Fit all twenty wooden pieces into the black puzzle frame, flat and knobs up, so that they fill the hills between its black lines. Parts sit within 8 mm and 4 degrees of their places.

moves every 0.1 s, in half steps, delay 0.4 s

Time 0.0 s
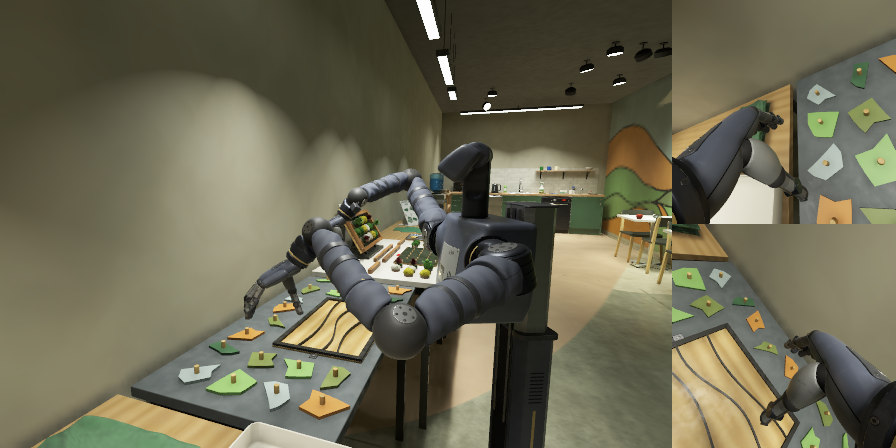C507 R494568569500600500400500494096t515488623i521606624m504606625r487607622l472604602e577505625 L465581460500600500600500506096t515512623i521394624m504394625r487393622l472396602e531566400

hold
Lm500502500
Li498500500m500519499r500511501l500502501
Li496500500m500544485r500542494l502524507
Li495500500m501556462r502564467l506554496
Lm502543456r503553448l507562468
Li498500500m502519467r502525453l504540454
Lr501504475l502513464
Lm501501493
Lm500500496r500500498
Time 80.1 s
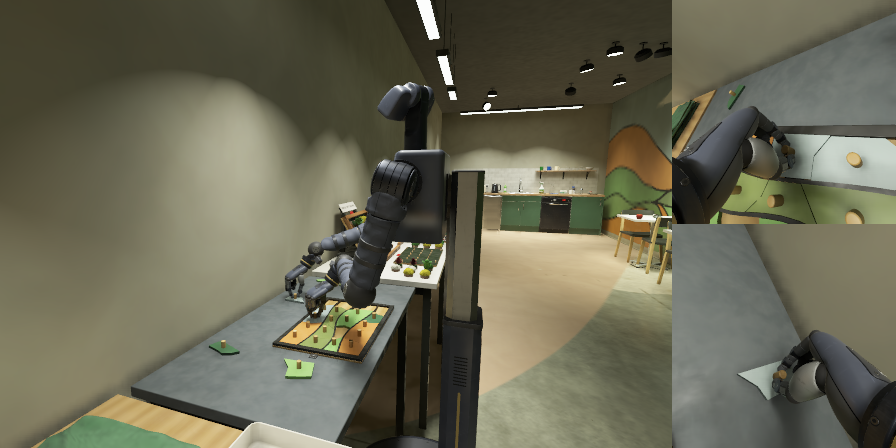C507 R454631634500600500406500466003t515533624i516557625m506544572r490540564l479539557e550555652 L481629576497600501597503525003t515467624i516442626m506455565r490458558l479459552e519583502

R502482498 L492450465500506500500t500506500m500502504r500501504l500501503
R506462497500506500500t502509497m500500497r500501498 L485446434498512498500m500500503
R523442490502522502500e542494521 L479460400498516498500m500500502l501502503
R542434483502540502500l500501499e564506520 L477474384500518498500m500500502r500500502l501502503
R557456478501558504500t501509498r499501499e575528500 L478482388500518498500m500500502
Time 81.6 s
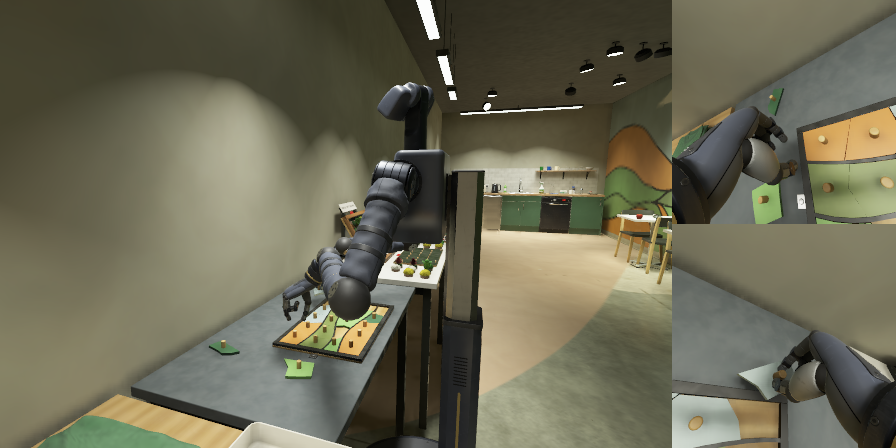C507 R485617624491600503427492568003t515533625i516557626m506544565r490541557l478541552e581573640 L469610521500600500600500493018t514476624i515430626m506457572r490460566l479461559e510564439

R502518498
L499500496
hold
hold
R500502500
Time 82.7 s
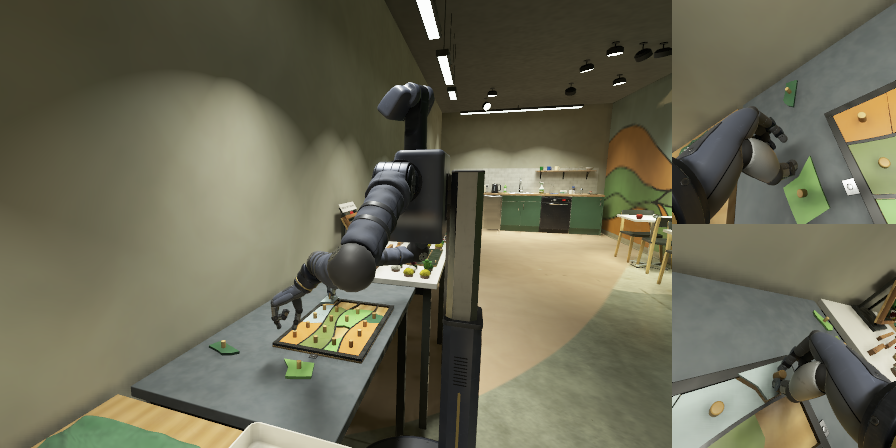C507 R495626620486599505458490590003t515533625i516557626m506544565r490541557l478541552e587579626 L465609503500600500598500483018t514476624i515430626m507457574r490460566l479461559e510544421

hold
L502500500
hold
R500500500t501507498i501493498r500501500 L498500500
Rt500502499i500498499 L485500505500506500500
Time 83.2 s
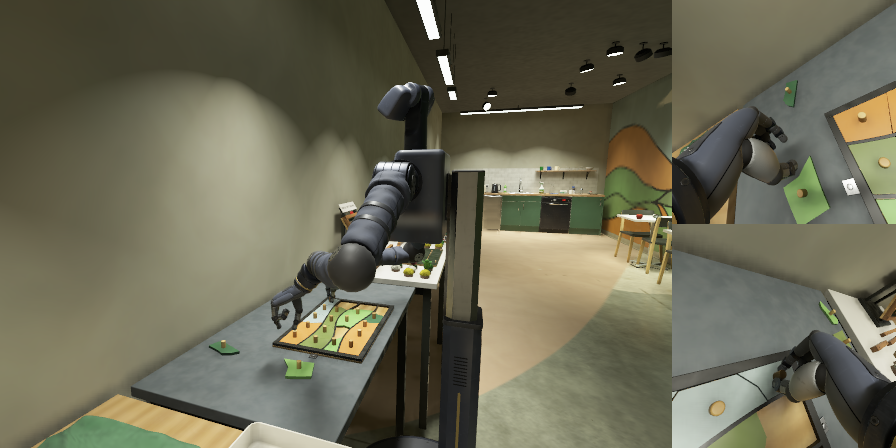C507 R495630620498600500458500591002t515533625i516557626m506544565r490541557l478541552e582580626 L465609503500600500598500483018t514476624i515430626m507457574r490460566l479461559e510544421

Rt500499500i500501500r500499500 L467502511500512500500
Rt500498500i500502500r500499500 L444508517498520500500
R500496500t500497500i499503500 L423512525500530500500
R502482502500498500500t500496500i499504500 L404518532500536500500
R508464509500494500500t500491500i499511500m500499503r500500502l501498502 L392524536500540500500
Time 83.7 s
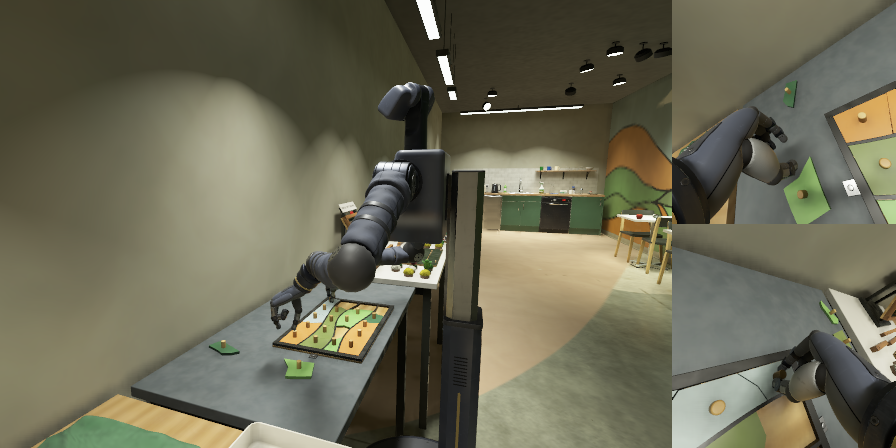C507 R495630620499600500458500591003t515533625i516558626m506544565r490542557l478541552e582580626 L464609503500600500598501481018t514476624i515430626m507457574r490460566l479461559e510544421

R525446528500480500500t500493500m500498504r500499506l501498503 L390528536500540500500
R547436551500464498500i500507499m500500507l500499506 L390528536500540500500
R564440569500452498500t500499499m500500505l500500504e586406616 L398522535500538500500
R573450575500444500500m500501504r500500502e596368626 L408516531502536502500
R568462568500448500500r500500502l500500502e583352610 L425518525502528502500
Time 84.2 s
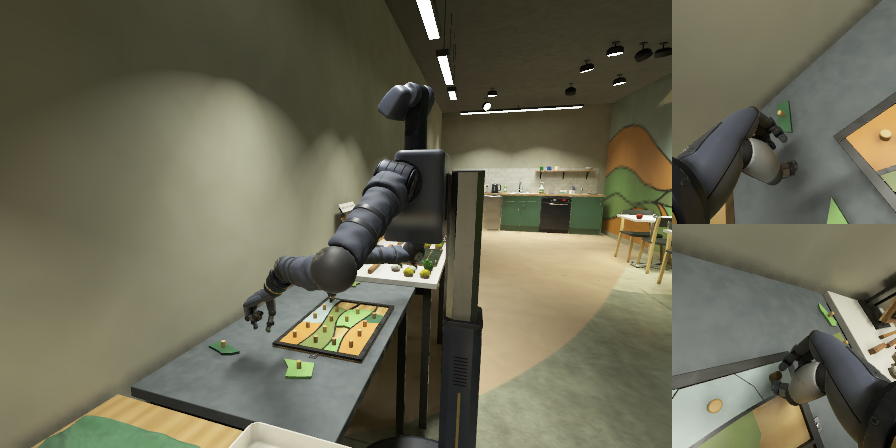C507 R496625621499600500456500590011t515528625i515563626m506544565r490541558l478541553e583579628 L443613510500600499589499454018t514476624i515430626m507457574r490460566l479461559e500547429

R553472554500456500500m500500502r500500502 L444524517500520502500
R537482539500468500500 L467528507500512502500
R524492524500480498500m500500501 L484526503500506500500
R512498512500490498500l501500500 L496516501500502500500
R505500505
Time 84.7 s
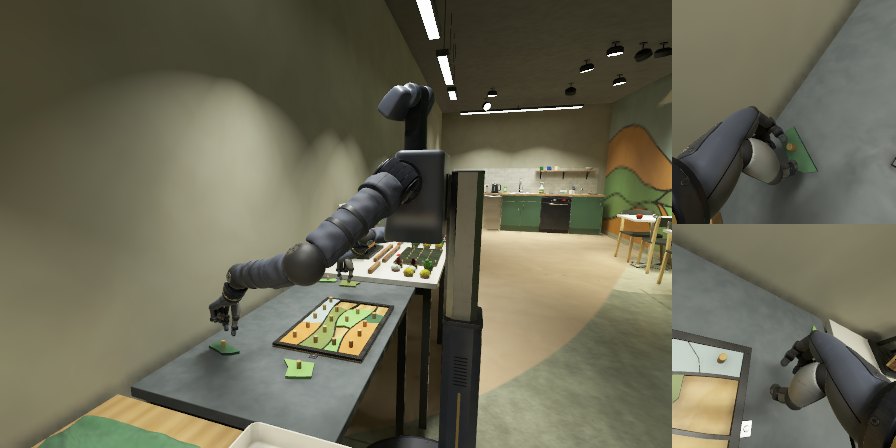C507 R512611638500600500423500564018t515523624i515570625m506543573r490540564l478539558e604552655 L417619519501600500569499428018t514476624i515430626m507457574r490460566l479461559e484548445

hold
hold
L500510498t500496500i500505500
L498520498t500495500i500506500
L500526500i500506500
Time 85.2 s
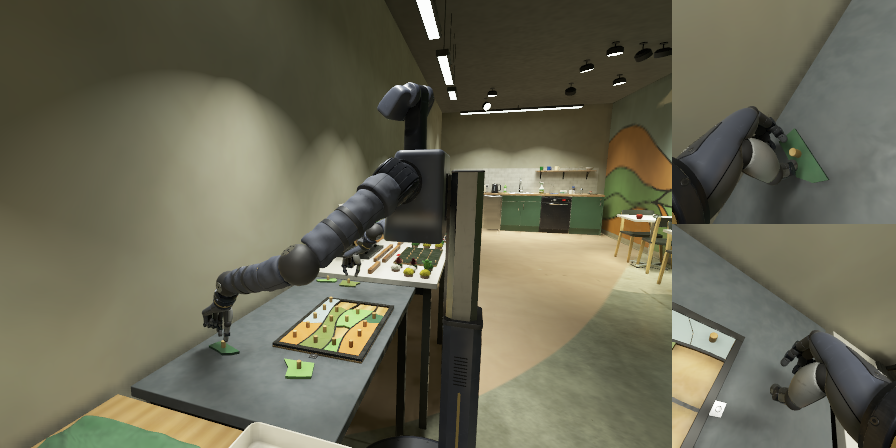C507 R517609644500600500413500549018t515523624i515570625m507543574r490540566l479539559e608534664 L412624520500600499565499424018t514476624i515430626m507457574r490460566l479461559e482550450

L500524500t500496500i500507500
L500518500t501496500i501506500
L500512498t500496500i501507500
Lt500496500i501507500
Lt500496500i501507500
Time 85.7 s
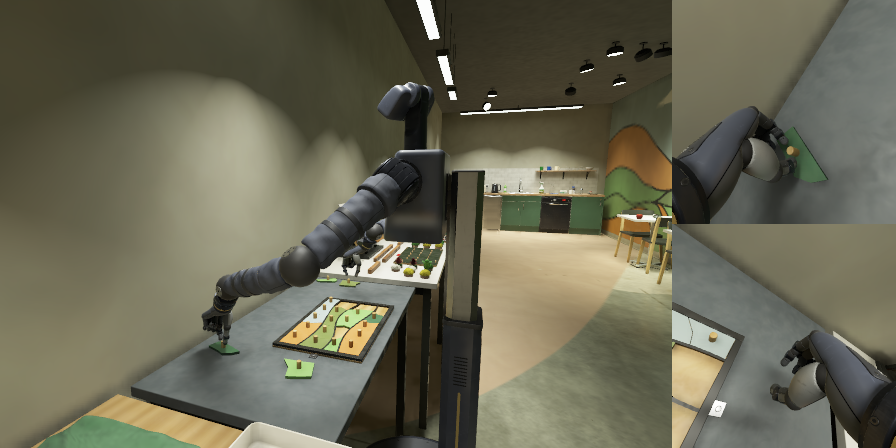C507 R517609644500600500413500549018t515523624i515570625m507543574r490540566l479539559e608534664 L412628520500600499565499424011t515472624i515435626m507456574r490460566l479461559e482551452

Lt500498499i500504498
L500500500t501494498i501507497m500500498r500500498l500500499
L500498500t501492497i501508496m500500497r500500497l501500497
L502482502t501491498
L507460505500502500500i501508498m500500497r500500497e495478481
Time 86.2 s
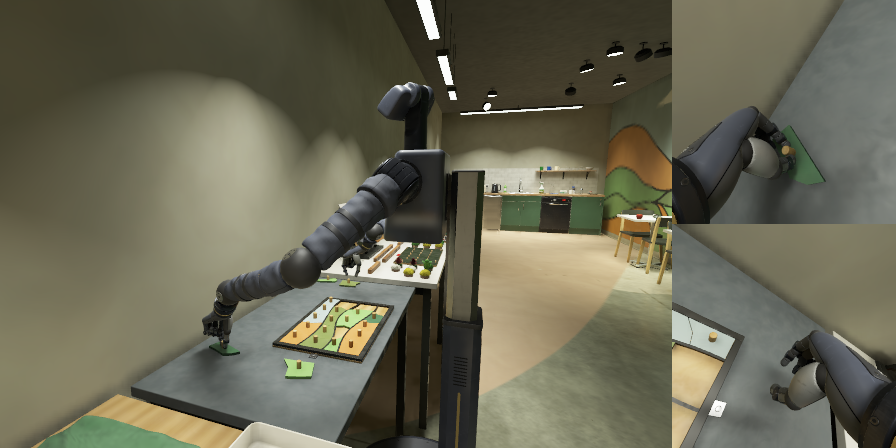C507 R517609644500600500413500549018t515523624i515570625m507543574r490540566l479539559e608534664 L412631520500600500565500424004t515468625i516442627m507456575r490460566l479461559e482552453

L527440516500508500500m500500497r500500497l500500498
L551434528500514500500
L580456546500520500500m500500497r500500497l500500498
L603484560500526500500
L614500566502528498500m500500497r499499498l500499498
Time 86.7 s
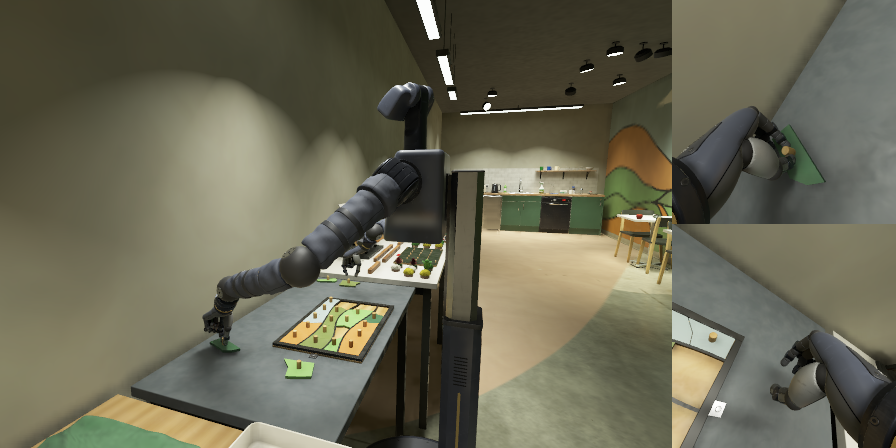C507 R517609644500600500413500549018t515523624i515570625m507543574r490540566l479539559e608534664 L412627520500600499564500423003t515467624i516443626m507456571r491460563l479461557e482550451

L614500566502528498500
L614502566500530498500m500500497
L614500566500530500500m500499498r500499499l500499499
L616500566500530500500
L614500566500528500500
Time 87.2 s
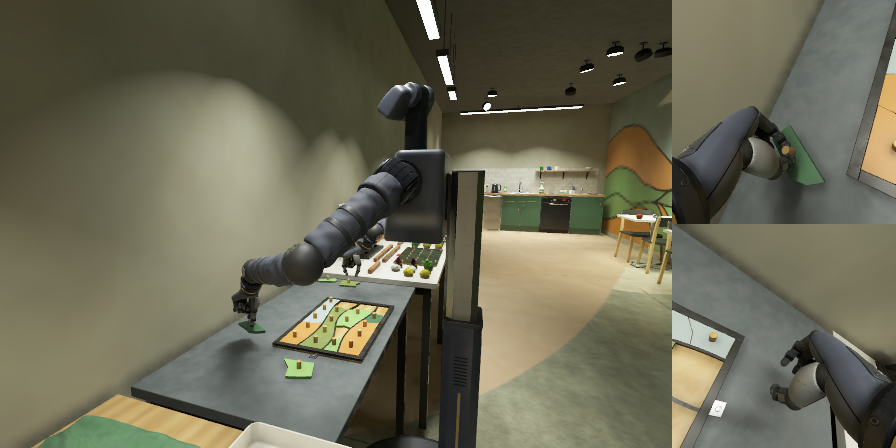C507 R517609644500600500413500549018t515523624i515570625m507543574r490540566l479539559e608534664 L435617533499600500548500412003t515467624i516443626m507456567r491460559l479460554e484549445

L614500566500528498500
L612500567502530498500e499528545
L612500565502530498500
L612500565500530500500
L614498566500530498500
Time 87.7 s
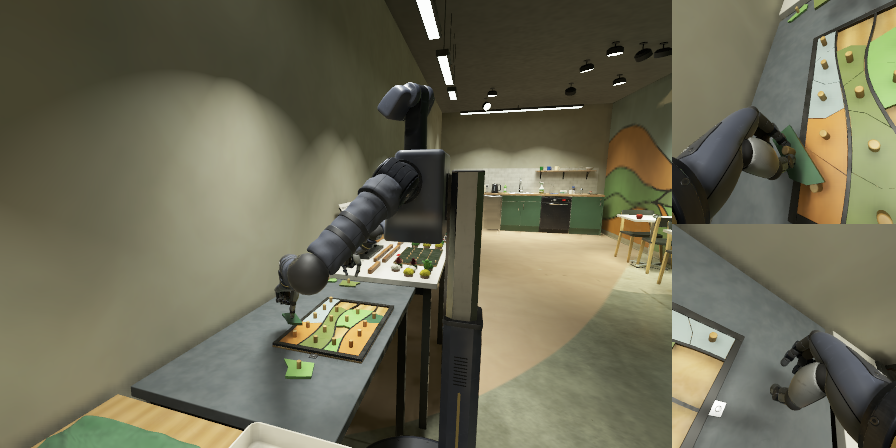C507 R517609644500600500413500549018t515523624i515570625m507543574r490540566l479539559e608534664 L466618551499600500523500403003t515467624i516443626m507455565r490459558l478459552e487556451

L614498566499528496500
L614500566499528496500
L614500566499528494500
L612498565499530492500
L612498565498530490500
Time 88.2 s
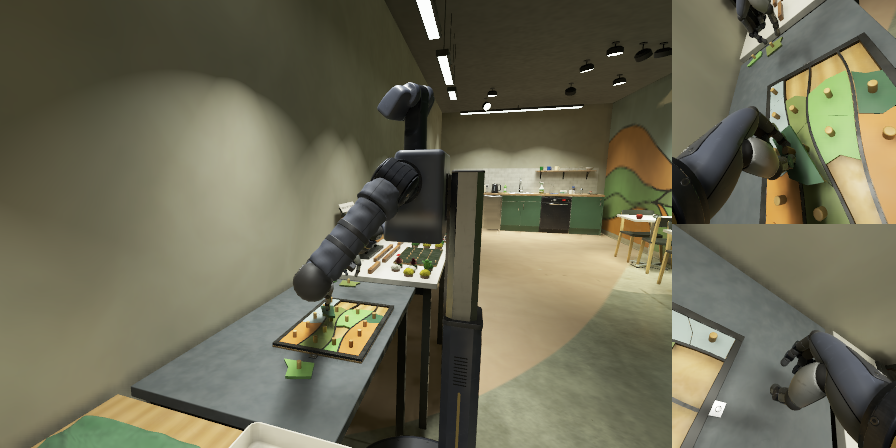C507 R517609644500600500413500549018t515523624i515570625m507543574r490540566l479539559e608534664 L497618569500600500495500400003t515467624i516443626m507455565r490459558l478459552e488565466

L608498563500528490500
L601500558501524492500
L578516546501520492500
L554532532499514492500
L527536516499506494500
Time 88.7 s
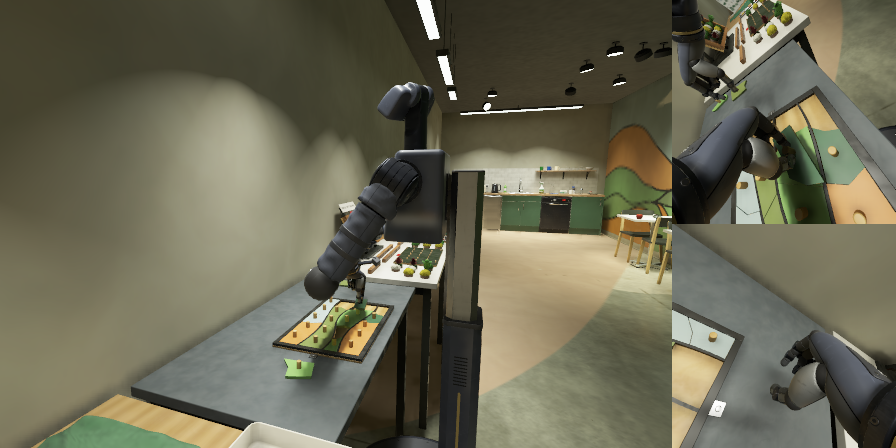C507 R517609644500600500413500549018t515523624i515570625m507543574r490540566l479539559e608534664 L528618587506600498468500405003t515467624i516443626m507455565r490459558l478459552e493572490

L511530506501502496500
L500518502
hold
hold
hold
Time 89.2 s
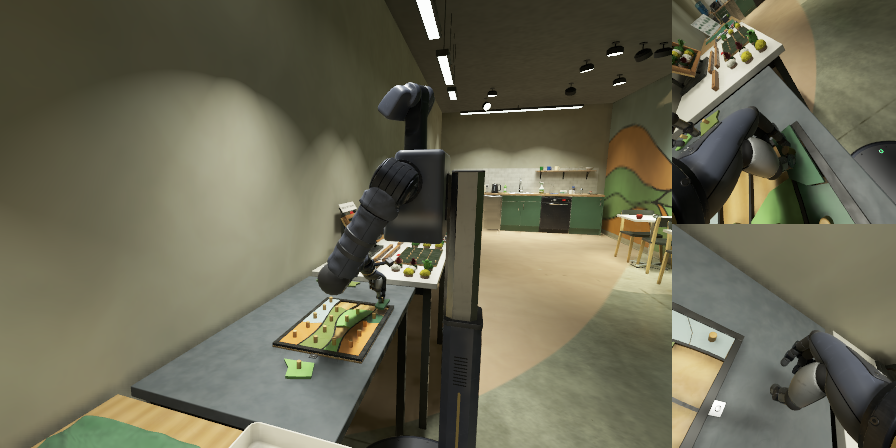C507 R517609644500600500413500549018t515523624i515570625m507543574r490540566l479539559e608534664 L546623598512599495453501412003t515467624i516443626m507455565r490459558l478459552e500575506

L500504500498498500500
R500500500 L498510500
L494512503498500500500
L494512503499500504500
L502514500505500515500
L510514496508500525500
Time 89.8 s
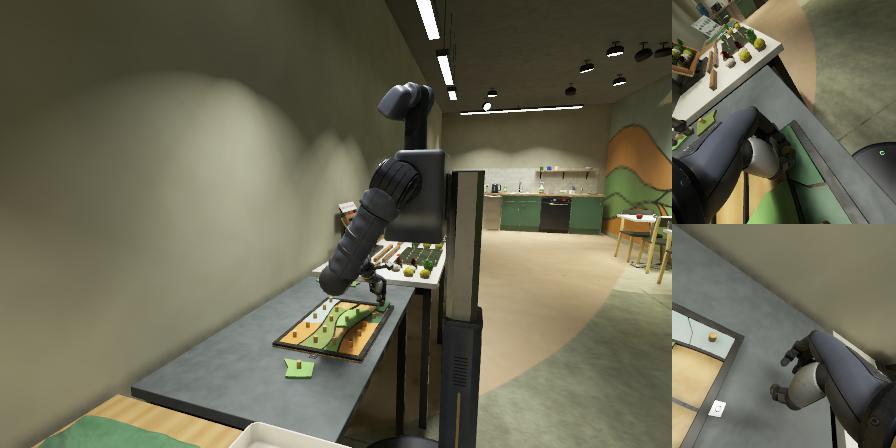C507 R517609644500600500413500549018t515523624i515570625m507543574r490540566l479539559e608534664 L547626599513599495453502412003t515467624i516443626m507455565r490459558l478459552e501575506

L508510497507500519500
hold
hold
hold
L500496500
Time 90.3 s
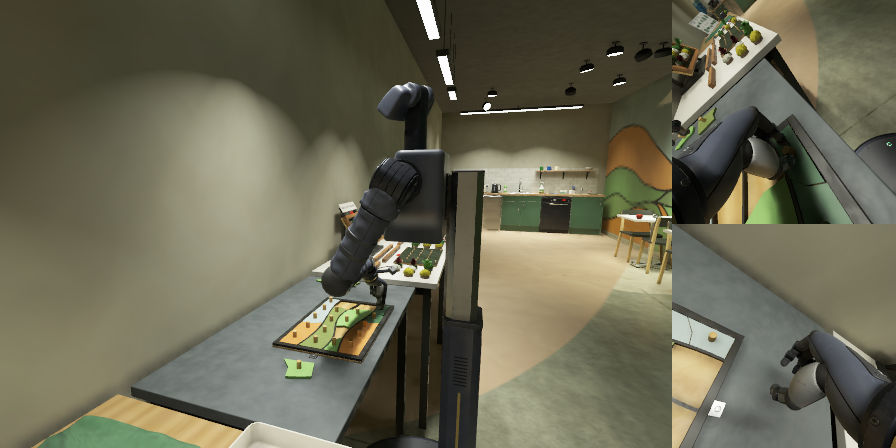C507 R517609644500600500413500549018t515523624i515570625m507543574r490540566l479539559e608534664 L546629599503600497453499412003t515467624i516443626m507455565r490459558l478459552e503576506

L500488498
L500484500
L500486500
L500492500
hold
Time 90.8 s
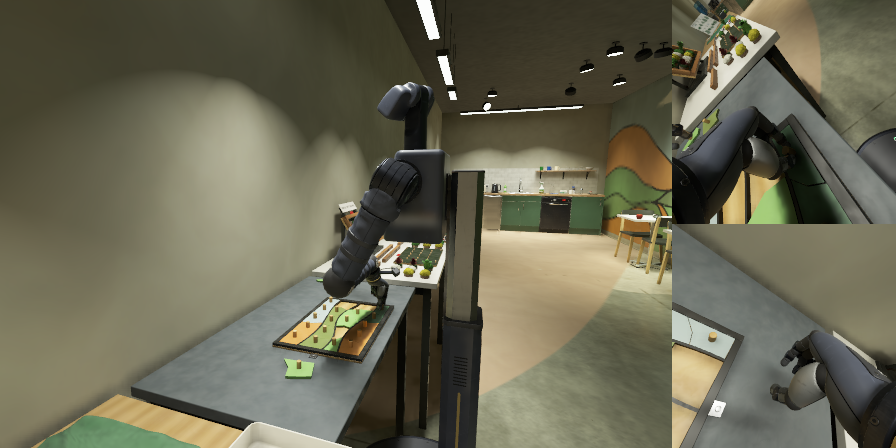C507 R517609644500600500413500549018t515523624i515570625m507543574r490540566l479539559e608534664 L547629599500600499453499412003t515467624i516443626m507455565r490459558l478459552e504576506

hold
L500496500499500492500
L498494500499502484500
L496498501499502484500
L496504499498500488500
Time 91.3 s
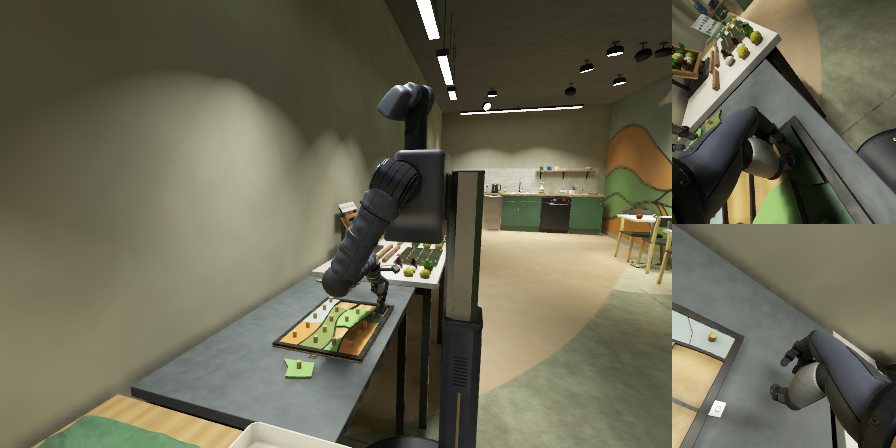C507 R517609644500600500413500549018t515523624i515570625m507543574r490540566l479539559e608534664 L546627599500600499453499412003t515467624i516443626m507455565r490459558l478459552e503576506

L496508501
L494512503500500500500
L502514500504500513500
L510516496508500525500e513508496
L508510497508500521500e510506496
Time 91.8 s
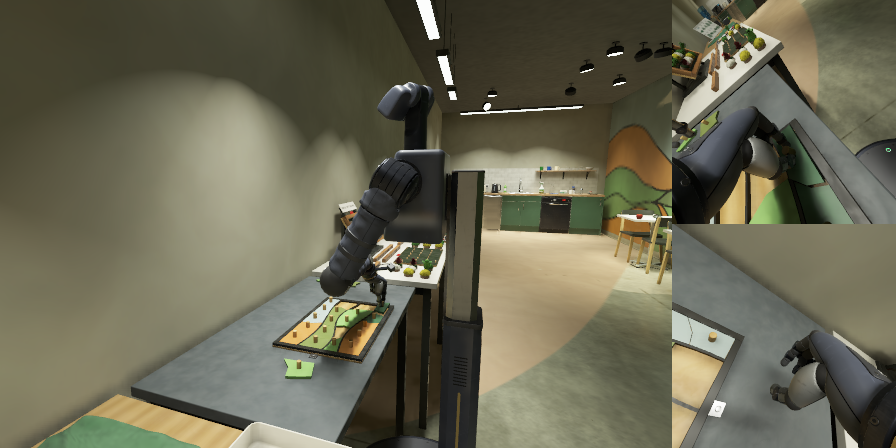C507 R517609644500600500413500549018t515523624i515570625m507543574r490540566l479539559e608534664 L546626599510599498453503412003t515467624i516443626m507455565r490459558l478459552e502575505

hold
hold
hold
R497500505 Lt500496499i500504499
R496500511 Lt499500500i500499500
